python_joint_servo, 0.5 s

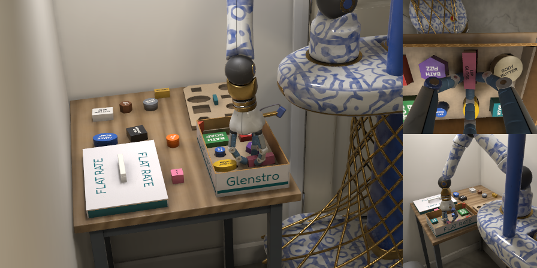R joints -13 47 27 117 -33 27 4, 362 243 32, -10 4 -99, 51 86 -1, 22, tips 0 -20 147, 17 9 147, -16 10 146. Torso joints 594. Base. Camera 716 1692 959, -13 -86 -50, -98 18 -5
arm.servo_j([-0.223, 0.823, 0.470, 2.040, -0.580, 0.467, 0.069])
arm.gripper.move(0.022)
arm.move_thumb(0.000, -0.020, 0.147)
arm.move_index(0.017, 0.009, 0.147)
arm.move_middle(-0.016, 0.010, 0.146)
torso.move(0.594)
base.move(0.000, 0.000, 0.000)

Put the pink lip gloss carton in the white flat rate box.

arm.servo_j([-0.348, 0.816, 0.407, 2.022, -0.649, 0.511, 0.211])
arm.gripper.move(0.007)
arm.move_thumb(0.000, -0.012, 0.144)
arm.move_index(0.009, 0.002, 0.143)
arm.move_middle(-0.012, 0.007, 0.145)
